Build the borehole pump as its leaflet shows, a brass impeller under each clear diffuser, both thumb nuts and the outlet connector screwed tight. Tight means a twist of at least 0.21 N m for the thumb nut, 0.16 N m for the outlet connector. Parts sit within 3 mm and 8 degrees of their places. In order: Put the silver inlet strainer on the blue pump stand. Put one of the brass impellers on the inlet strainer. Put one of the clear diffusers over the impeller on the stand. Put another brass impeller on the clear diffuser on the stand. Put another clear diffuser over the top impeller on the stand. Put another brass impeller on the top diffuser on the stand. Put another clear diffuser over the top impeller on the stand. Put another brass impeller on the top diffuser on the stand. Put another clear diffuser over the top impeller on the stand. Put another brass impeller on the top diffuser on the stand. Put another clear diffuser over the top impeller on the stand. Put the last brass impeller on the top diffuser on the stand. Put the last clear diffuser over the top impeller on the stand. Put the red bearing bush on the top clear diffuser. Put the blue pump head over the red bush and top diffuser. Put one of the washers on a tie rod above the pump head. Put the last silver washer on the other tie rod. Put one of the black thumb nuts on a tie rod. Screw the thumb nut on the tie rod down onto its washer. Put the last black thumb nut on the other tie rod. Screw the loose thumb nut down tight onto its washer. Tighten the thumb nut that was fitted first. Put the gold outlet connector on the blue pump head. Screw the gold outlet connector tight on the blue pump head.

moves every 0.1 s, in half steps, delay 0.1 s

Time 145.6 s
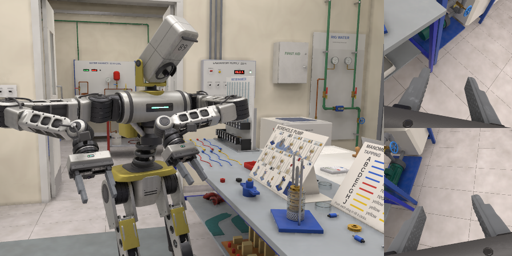C507 R451572459543570443420500440065e362523512 L512572504555570454436500423050e545522566

B500500568
B500500564
B500500558
R498500501 B500500551
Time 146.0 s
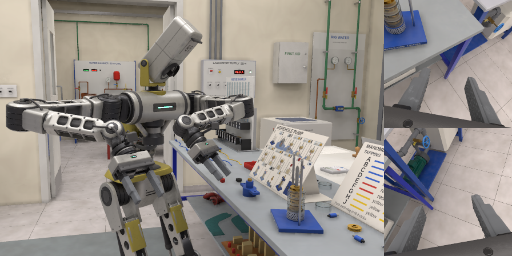C507 R481572461554570453434500425065e383523495 L531572517563570466453500412050e551522585

L499500498 B500500544
B500500537
B500500530
R498500498 B500500522
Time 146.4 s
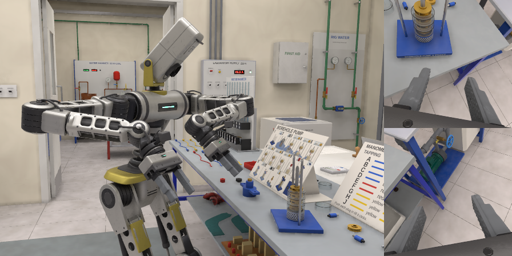C507 R499572466560570460444500417065e396523488 L542572528567570474464500407050e552522596

B500500513
R498500498 L498498498500502500500 B500500505
hold
hold
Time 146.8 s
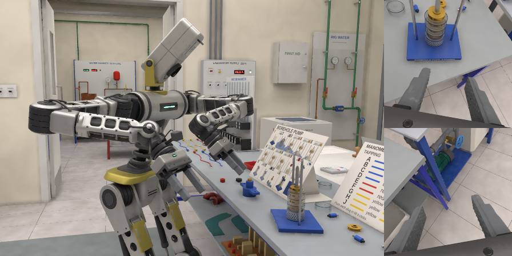C507 R503572467561569462447500415065e398523487 L544572531568570476467500406050e553522599

hold
hold
L506498511500500502490
L515496528501502504500
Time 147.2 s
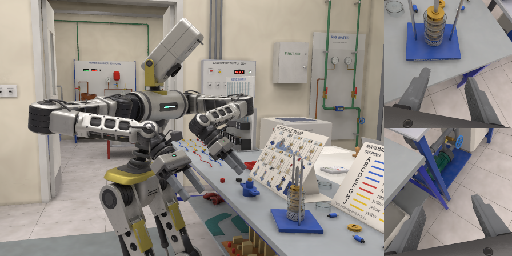C507 R503572467561569462447500415065e398523487 L545572531567570476467500406048e553521599

L527492552501502506500
L537490575500504510500
L545488588500504512500
L548486593502504512500
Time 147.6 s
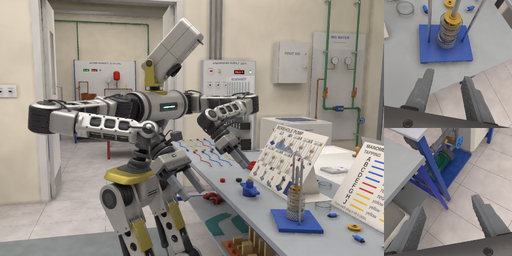C507 R503572467561569462447500415065e398523487 L552570546562574474464497407040e563520616

L548486595502504512500
L548486595502504514500e526484632
L548486597502506512500
L545488598500508512500
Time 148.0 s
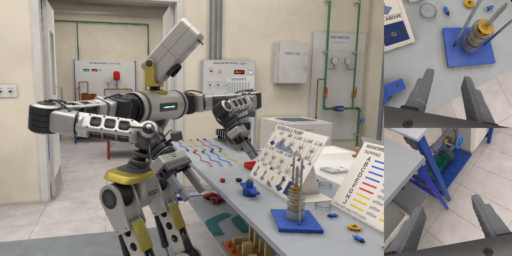C507 R503572467561569462447500415065e398523487 L563567567553580473461495408040e569517645

L543490598500510512500
L541492599500512510500
L535494602497514509500
L531496604497516509500
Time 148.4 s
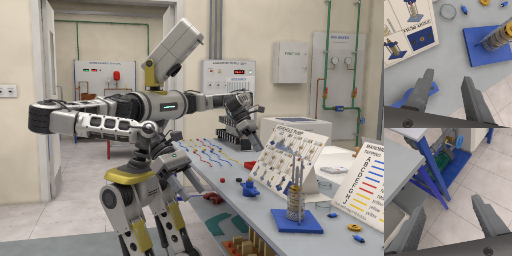C507 R503572467561569462447500415065e398523487 L571565589544583467453490412040e562519678

L529500605497520509500
L525502603495522509500
L521502604495524507500
L517506605495526507500
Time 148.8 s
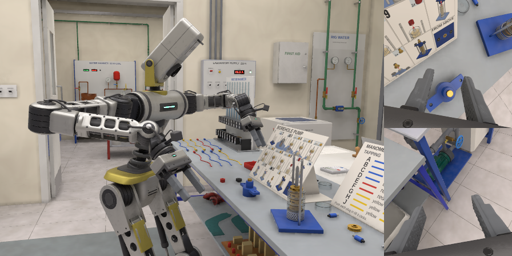C507 R503572467561569462447500415065e398523487 L577565612532585458440484422040e540522705

L513508605493528507500e391514563
L511506606491528506500e401520549
L511504606490528504500
L509506606491528506500
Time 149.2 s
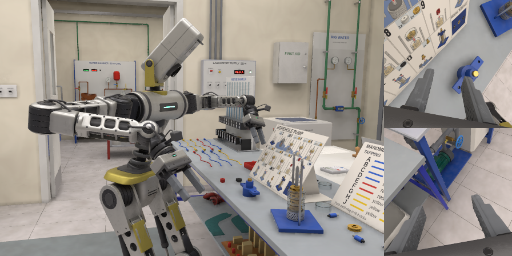C507 R503572467561569462447500415065e398523487 L579566635519582447427476437040e519525716

L507506606489528506500
L507504606487526504500
L507502606487524504500e484514503
L507502604485522505500e496512501
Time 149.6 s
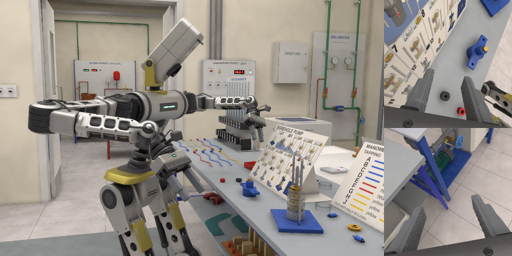C507 R503572467561569462447500415065e398523487 L581567659505577436417467454040e511528718

L509506604485522505500e512508496
L513510603483520507500e531504491
L523518589481518507500
L531528568481514509500
